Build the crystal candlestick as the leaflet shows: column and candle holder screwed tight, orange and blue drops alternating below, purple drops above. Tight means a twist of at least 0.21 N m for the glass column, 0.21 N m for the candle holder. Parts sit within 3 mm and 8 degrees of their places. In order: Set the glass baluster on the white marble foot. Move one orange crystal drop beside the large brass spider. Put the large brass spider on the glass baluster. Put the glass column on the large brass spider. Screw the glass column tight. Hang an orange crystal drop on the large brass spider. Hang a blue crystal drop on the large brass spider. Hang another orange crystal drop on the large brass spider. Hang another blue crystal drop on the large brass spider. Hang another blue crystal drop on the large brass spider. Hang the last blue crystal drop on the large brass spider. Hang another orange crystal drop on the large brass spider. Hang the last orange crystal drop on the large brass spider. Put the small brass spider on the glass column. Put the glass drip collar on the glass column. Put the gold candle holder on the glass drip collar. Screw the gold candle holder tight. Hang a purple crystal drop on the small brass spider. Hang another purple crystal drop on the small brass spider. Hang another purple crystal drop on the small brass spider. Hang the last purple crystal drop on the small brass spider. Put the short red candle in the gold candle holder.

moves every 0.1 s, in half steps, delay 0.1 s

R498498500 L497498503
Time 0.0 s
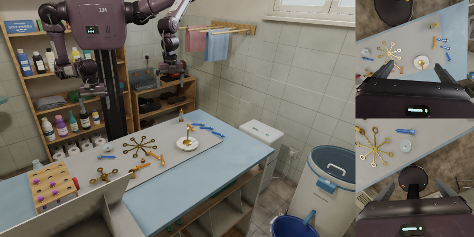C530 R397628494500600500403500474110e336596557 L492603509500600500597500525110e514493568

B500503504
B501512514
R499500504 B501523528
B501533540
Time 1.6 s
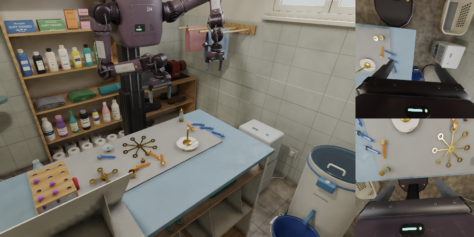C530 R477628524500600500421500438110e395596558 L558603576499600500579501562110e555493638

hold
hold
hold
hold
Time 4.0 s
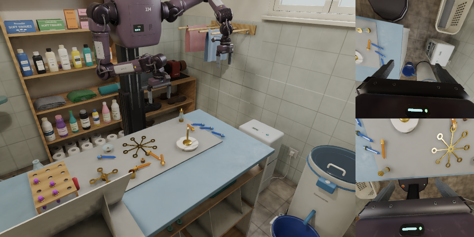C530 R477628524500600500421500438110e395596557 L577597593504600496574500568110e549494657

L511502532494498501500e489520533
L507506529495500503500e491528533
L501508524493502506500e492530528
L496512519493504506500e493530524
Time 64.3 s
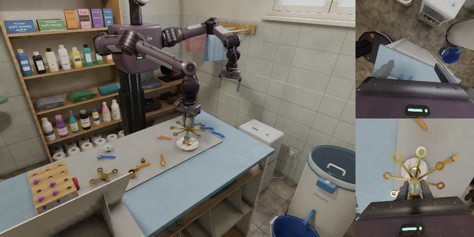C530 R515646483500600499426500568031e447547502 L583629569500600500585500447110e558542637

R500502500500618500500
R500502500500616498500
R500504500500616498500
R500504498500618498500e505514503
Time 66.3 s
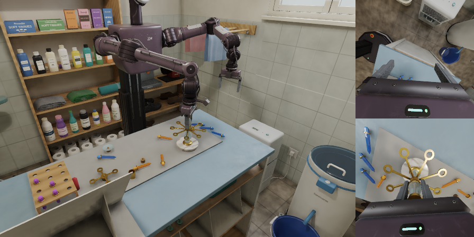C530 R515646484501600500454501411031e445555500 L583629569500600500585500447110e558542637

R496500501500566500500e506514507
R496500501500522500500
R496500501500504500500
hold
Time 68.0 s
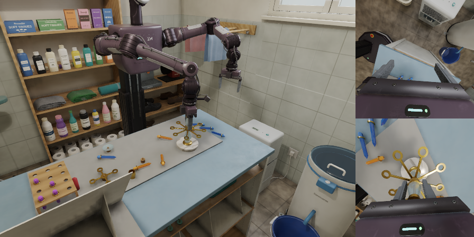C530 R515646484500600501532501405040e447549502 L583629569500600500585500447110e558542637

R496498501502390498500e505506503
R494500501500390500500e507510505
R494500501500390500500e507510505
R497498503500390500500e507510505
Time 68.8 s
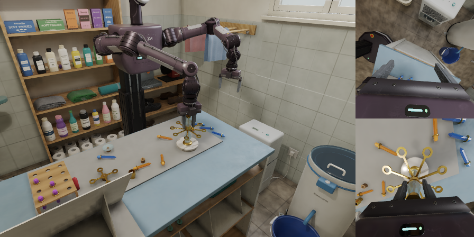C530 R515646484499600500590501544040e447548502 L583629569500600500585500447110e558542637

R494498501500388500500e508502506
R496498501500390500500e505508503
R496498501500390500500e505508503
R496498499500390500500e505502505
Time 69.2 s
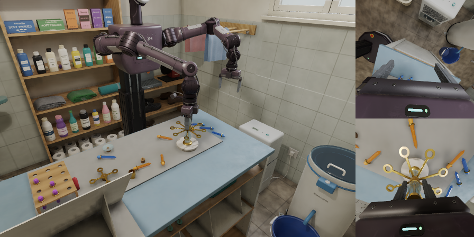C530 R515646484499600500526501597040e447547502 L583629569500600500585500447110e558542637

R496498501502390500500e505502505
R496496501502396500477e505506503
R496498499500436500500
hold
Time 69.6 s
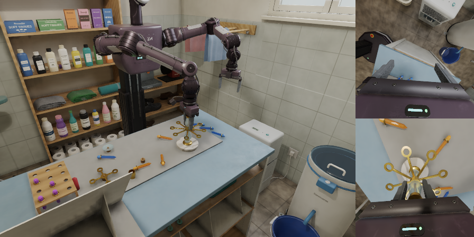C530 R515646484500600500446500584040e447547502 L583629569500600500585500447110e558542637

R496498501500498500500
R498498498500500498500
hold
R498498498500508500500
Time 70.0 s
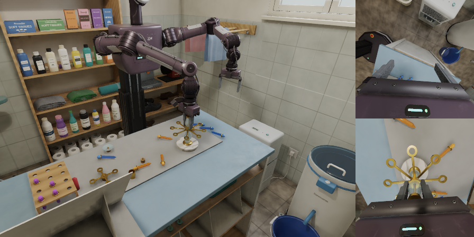C530 R515646484499600500438500579031e447547502 L583629569500600500585500447110e558542637

R498498498500548500500
R498500498500590498500
R498500498500608500500
R498498498500612500500
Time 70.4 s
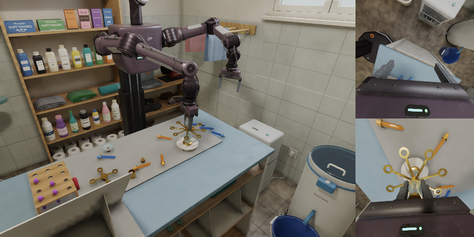C530 R515646484499600500469500595031e446550501 L583629569500600500585500447110e558542637

R498498498498614500500
R498498498498614500500e507518503
R498500498498614500500e507508503
R498500498498612500500e510508506
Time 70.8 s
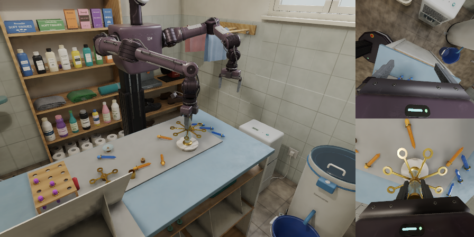C530 R515646484499600500551500586031e445555500 L583629569500600500585500447110e558542637

R498500498498612500500e510504508
R498500498498614500500e508502506
R498500498498614500500e508506506
R498500498500612502500e512506509
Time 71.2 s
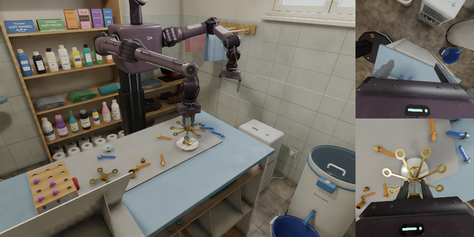C530 R515646484500600501598500518031e445555500 L583629569500600500585500447110e558542637

R498500498500612502500e512502508
R496500501498612500500e508504508
R496500499500614500500e505508505
R496500499500614502500e510504506
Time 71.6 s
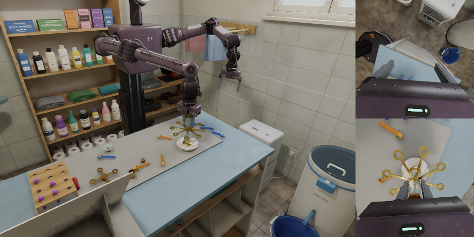C530 R515646484500600500578500438031e445555500 L583629569500600500585500447110e558542637

R496500499500612500500e508500508
R496500501500612500500
R498500500500612500500e507506505
R498500500500612500500e510502508
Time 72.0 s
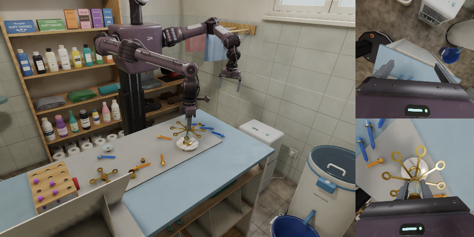C530 R515647484500600500504500400031e445556500 L583629569500600500585500447110e558541637

R498500500500612500500e510500510
R498500500500604500500
R498500500500564500500
hold
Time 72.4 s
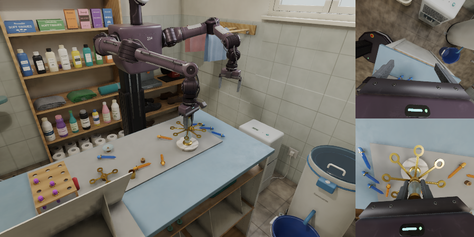C530 R515647484500600500429500430031e445556500 L583629569500600500585500447110e558542637

hold
hold
R498500500500500500514
R498500500500500500509
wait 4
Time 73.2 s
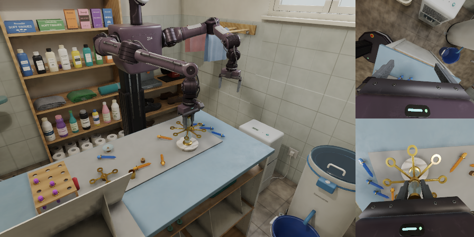C530 R515647484500600500422500437031e445556500 L583629569500600500585500447110e558542637

hold
hold
R495498503500474500500
R494498501500430498500e506484507
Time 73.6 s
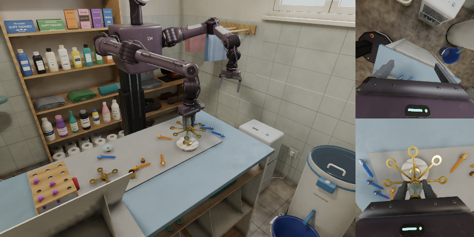C530 R516647483500600500423500437040e446556500 L583629569500600500585500447110e558542637

R494498501500400498500
R496496501500390500500
R497496503500390500500
R496498501500390500500
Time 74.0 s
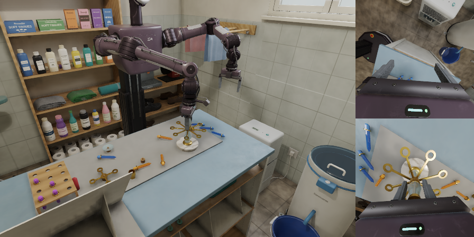C530 R515647484500600501479501402040e446552501 L583629569500600500585500447110e558542637

R494498501500390500500
R496498501500390500500e510494510
R496500501500388500500e512506509
R496500501500390500500e507510505
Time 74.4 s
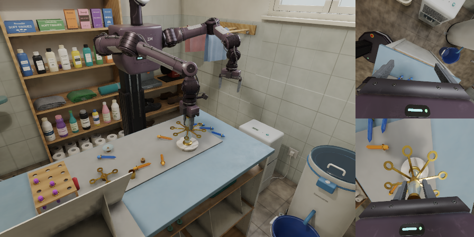C530 R515646484500600501560501420040e447548502 L583629569500600500585500447110e558542637

R496500501500390500500
R496498501502390500500e508504506
R496496501500390500500e505508503
R494498501500390498500e505506503
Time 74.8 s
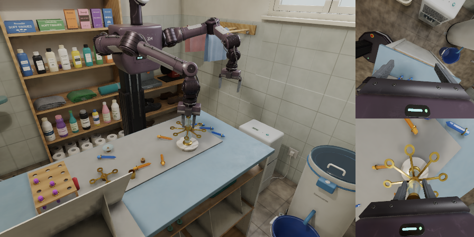C530 R515647484499600501600501493040e447548503 L583629569500600500585500447110e558542637

R494498499500390500500e505508503
R496498499500390500500e507510505
R498498500502390500500e508504506
R496500501502388500500e508504506
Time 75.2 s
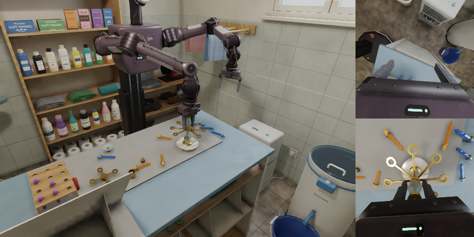C530 R515646484499600500572501570040e447548502 L583629569500600500585500447110e558542637

R496500501500388498500e505506503
R494498501500390498500e505506503
R494498501500390500500e505506503
R496498501500390500500e508504506
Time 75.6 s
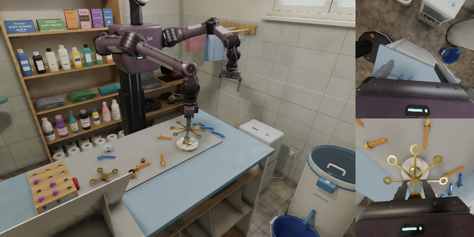C530 R515647484499600500494500600040e447548502 L583629569500600500585500447110e558542637

R496500501500416500477e505508503
R496500501500460500500
R496498501
hold
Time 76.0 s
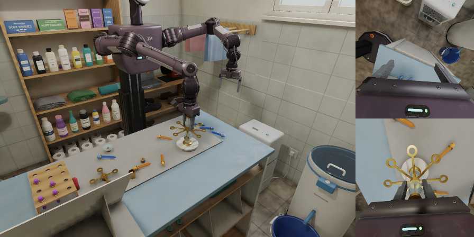C530 R515647483500600499439500579040e446548502 L583629569500600500585500447110e558542637

hold
hold
R498498500500526500500
R498500500500572500500
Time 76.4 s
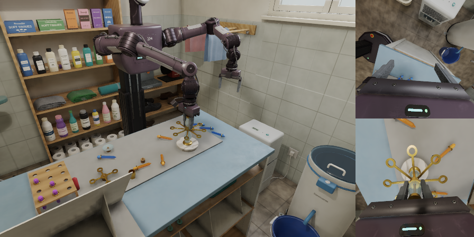C530 R515647484499600499438500579031e447548502 L583629569500600500585500447110e558542637

R498500500500602500500
R498500500500610500500
R498500500500612498500
R496500501500612498500e500520500
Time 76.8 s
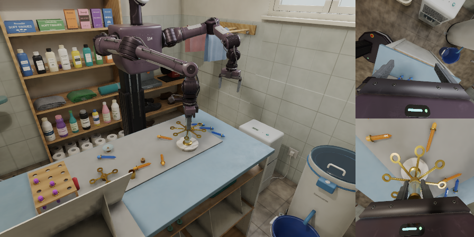C530 R515647484499600500501500600031e446553501 L583629569500600500585500447110e558542637

R496500499500612500500
R498498498500612500500e510506506
R498498498500612500500e510498508
R498500498500612500500e510498508
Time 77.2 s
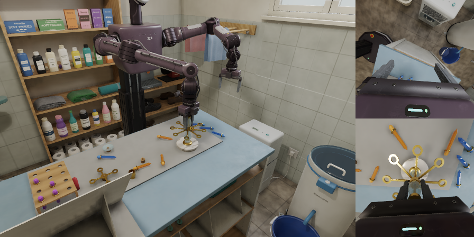C530 R515647484499600500576500565031e445555500 L583629569500600500585500447110e558541637

R498500498498612500500
R498498498498612500500e508506508
R498498498500612500500e508498508
R498498498500612500500e508500508
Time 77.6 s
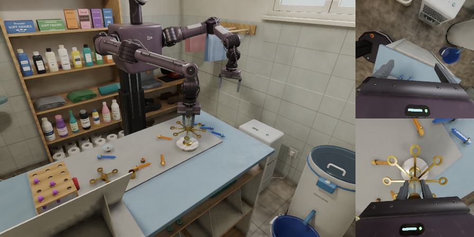C530 R515647484500600501599500486031e445555500 L583629569500600500585500447110e558542637

R496498499500612500500e510506508
R496498501500612500500e508508508 Le502504491
R496498501500610500500e508502506
R498498500500610500500e508506508 Le501506494
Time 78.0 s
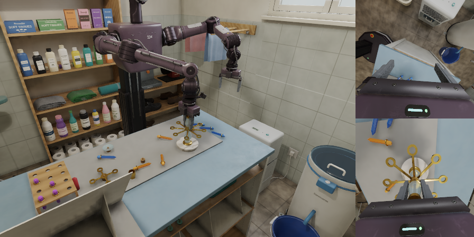C530 R515647484500600501554501416031e445555500 L583629569500600500585500447110e558541637

R498498500500612500500e508504506
R496498501500610500500e505504505
R496498501500610500500e508498508
R496498501500610500500
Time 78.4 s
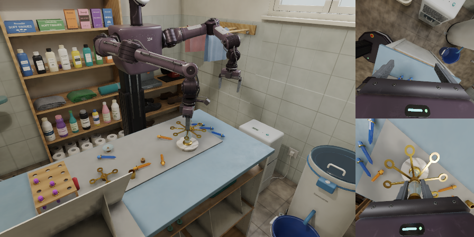C530 R515647484501600500472500404031e445555500 L583629569500600500585500447110e558543637

R496498501500586500500
R496498501500540500500
hold
hold
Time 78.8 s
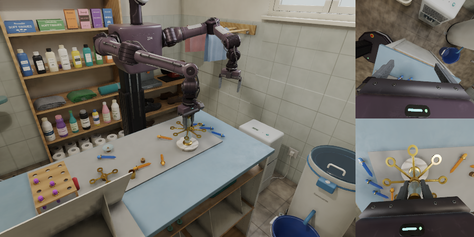C530 R515647484501600500423500436031e445557499 L583629569500600500585500447110e558542637

R496498501500500500514
R496498501500500500509
hold
hold
R495498503500492500500
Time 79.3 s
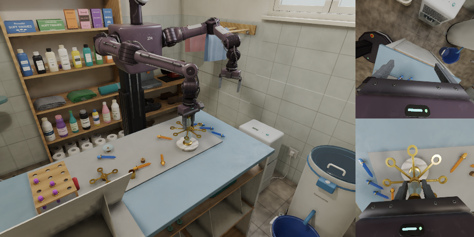C530 R515647484501600500423500437045e445557499 L583629569500600500585500447110e558542637

R495498503500454500500
R496500501500412500500e513480513
R496500501500392500500
R496498501500390500500
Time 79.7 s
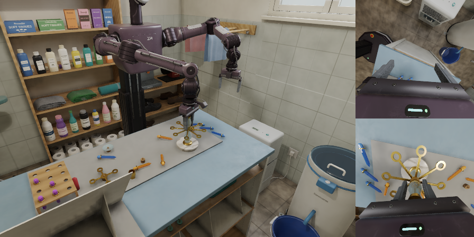C530 R515647484500600500449500414040e445555500 L583629569500600500585500447110e558542637

R496498501502390500500
R494500501500390500500
R494498501500390500500
R494498501500390500500e508496508
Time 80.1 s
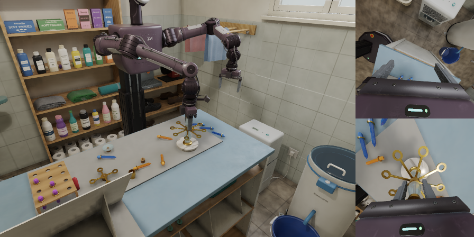C530 R515647484500600501532501405040e446550501 L583629569500600500585500447110e558542637

R496498499500390498500e505508503
R496500501502390500500e508504506
R496498501500390500500e510506508
R496498501500390500500
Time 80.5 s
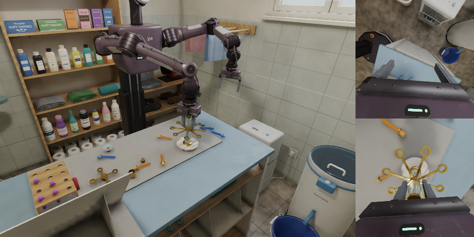C530 R515647484499600501592501461040e447548502 L583629569500600500585500447110e558542637

R494500501500390500500e508504506
R496498501500388498500e505508503
R496498501500388498500e505506503
R496498499500390500500e505506503
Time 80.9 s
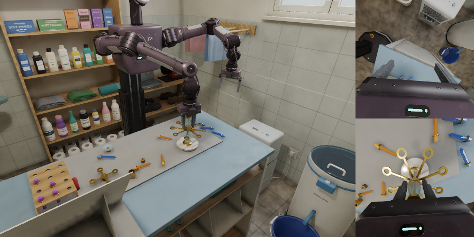C530 R515647484499600500590501544040e447548502 L583629569500600500585500447110e558542637

R496498499500390500500e507508505
R496500501500390500500e508504506
R497498503502390500500e508504506
R498496502502390500500e508504506
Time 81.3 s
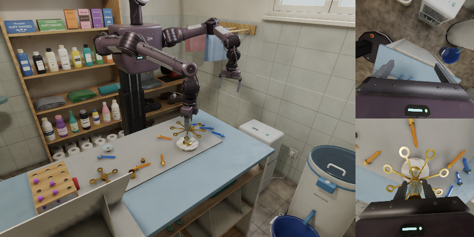C530 R515647484499600499526501597040e447548502 L583629569500600500585500447110e558542637

R498498500500390500500e508504506
R496498499500398500477e505508503
R496498501500436500500
hold
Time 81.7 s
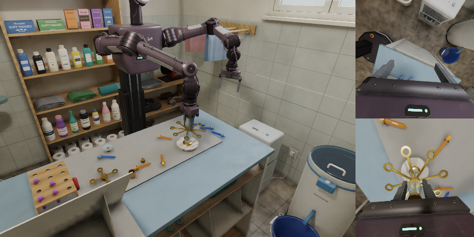C530 R515647484499600499446500584040e447548502 L583629569500600500585500447110e558542637

hold
R498498498500500498500
hold
hold
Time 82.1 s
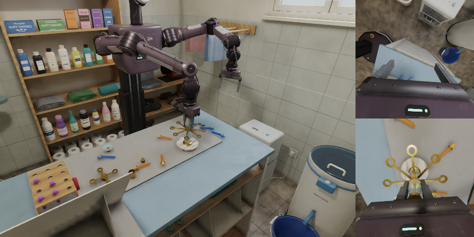C530 R515647484499600499438500579031e447547502 L583629569500600500585500447110e558542637

hold
R496502499500550500500
R496504501500598500500
R496504501500612500500
R496504501500612500500
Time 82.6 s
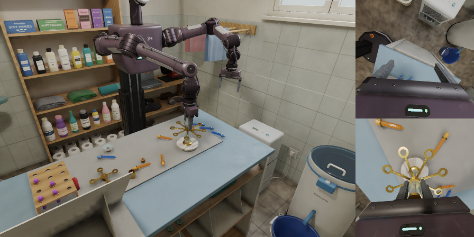C530 R515647484499600500470500595031e447550501 L583629569500600500585500447110e558542637

R496504501500614500500
R496504501498616500500e506522501
R496504501498614500500e507510503
R496504501500614500500e507508505
